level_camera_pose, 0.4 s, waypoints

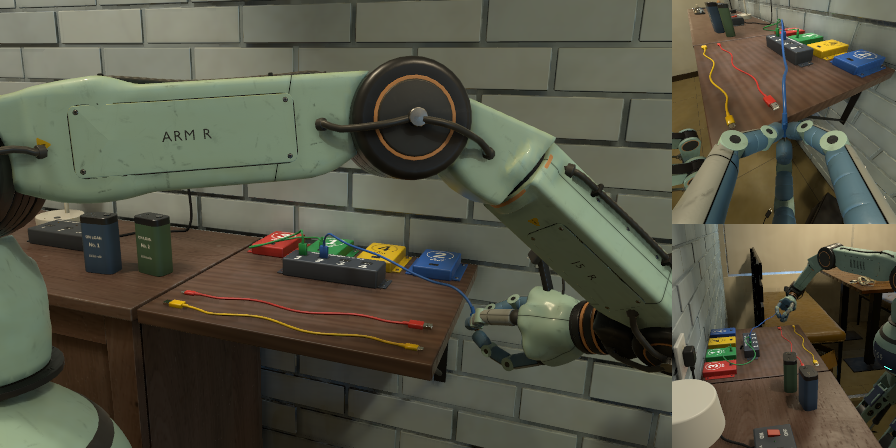R 195 330 712, -59 34 73, 78 47 41, 5, tips 0 -8 146, 8 5 146, -13 8 144. Base. Camera 1159, 0 26 97, 100 -1 0
R549583428441534573578547541005t500500500i500500500m500500500 B500500500

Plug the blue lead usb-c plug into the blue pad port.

R549583427441534573578547541000t501509495i492490493m502499499
